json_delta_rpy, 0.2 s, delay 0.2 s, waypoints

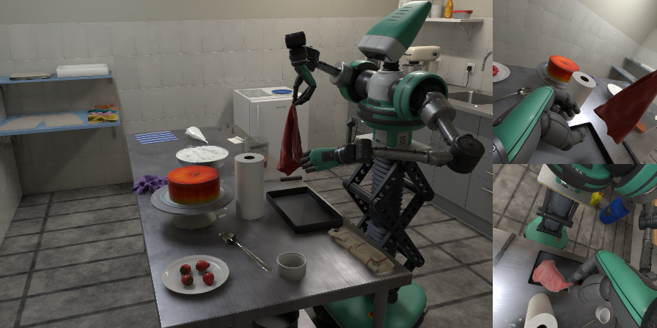R 451 45 1268, 40 -14 -90, -85 31 -43, 0, tips 13 41 125, 21 51 126, 4 49 126, -13 47 122, -28 49 109. L 462 204 1092, -11 -87 -48, -99 14 -2, 28, tips 15 -26 124, 21 -68 125, 4 -70 125, -12 -69 122, -27 -71 110. Base. Camera 1142 1490 1594, -30 -89 -34, -95 33 -1

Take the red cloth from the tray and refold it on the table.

{"right": {"position": {"x": -0.1, "y": -0.1, "z": -0.1}, "rotation": {"roll": 0.1, "pitch": 0.0, "yaw": -0.4}, "thumb": {"thumb_x": 4.1, "thumb_y": 19.4, "thumb_z": -7.3}, "index": {"index_x": -0.9, "index_y": -12.3, "index_z": -4.7}, "middle": {"middle_x": 0.8, "middle_y": -6.9, "middle_z": -3.6}, "ring": {"ring_x": 0.0, "ring_y": 0.7, "ring_z": 0.0}, "little": {"little_x": -0.1, "little_y": 0.8, "little_z": -0.1}}, "left": {"position": {"x": 17.2, "y": -56.8, "z": -6.4}, "rotation": {"roll": 1.5, "pitch": 0.5, "yaw": -1.5}, "thumb": {"thumb_x": -0.7, "thumb_y": 0.5, "thumb_z": 0.7}, "index": {"index_x": -0.2, "index_y": -0.7, "index_z": -0.4}, "middle": {"middle_x": 0.0, "middle_y": 0.2, "middle_z": -0.8}, "ring": {"ring_x": 0.0, "ring_y": 0.1, "ring_z": 0.0}, "little": {"little_x": 0.1, "little_y": 0.2, "little_z": 0.0}}, "base": {"forward": 0.0, "left": -0.4, "turn_left": 0.0}}
